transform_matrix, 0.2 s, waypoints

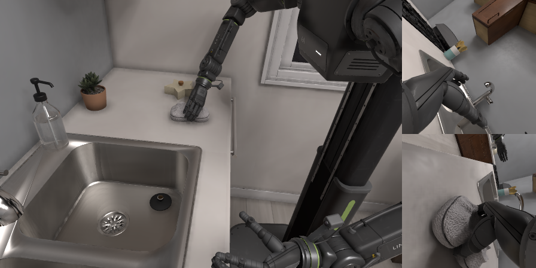R 424 -226 931, 47 0 -88, -1 100 0, 64, tips 12 -3 104, 18 74 105, 4 75 105, -11 76 102, -23 67 91. L 346 409 1072, 84 -51 17, -52 -86 -3, 81, tips 13 10 103, 18 -89 104, 3 -89 105, -11 -90 102, -24 -88 86. Base. Camera 427 674 1472, -4 -82 -58, -100 2 5
right matrix: -0.883 -0.007 0.470 0.424 -0.008 1.000 -0.001 -0.226 -0.470 -0.005 -0.883 0.931; gripper: 0.064; thumb: 0.012 -0.003 0.104; index: 0.018 0.074 0.105; middle: 0.004 0.075 0.105; ring: -0.011 0.076 0.102; little: -0.023 0.067 0.091
left matrix: -0.165 -0.517 0.840 0.346 0.061 -0.855 -0.515 0.409 0.984 -0.033 0.173 1.072; gripper: 0.081; thumb: 0.013 0.010 0.103; index: 0.018 -0.089 0.104; middle: 0.003 -0.089 0.105; ring: -0.011 -0.090 0.102; little: -0.024 -0.088 0.086
base: 0.000 0.000 0.000

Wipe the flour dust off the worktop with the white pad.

right matrix: -0.883 -0.007 0.469 0.424 -0.008 1.000 0.001 -0.226 -0.469 -0.003 -0.883 0.930; gripper: 0.049; thumb: 0.013 0.007 0.105; index: 0.018 0.069 0.106; middle: 0.004 0.072 0.105; ring: -0.011 0.075 0.102; little: -0.023 0.068 0.091
left matrix: -0.166 -0.517 0.840 0.347 0.062 -0.855 -0.515 0.410 0.984 -0.034 0.174 1.072
base: 0.000 0.001 0.000
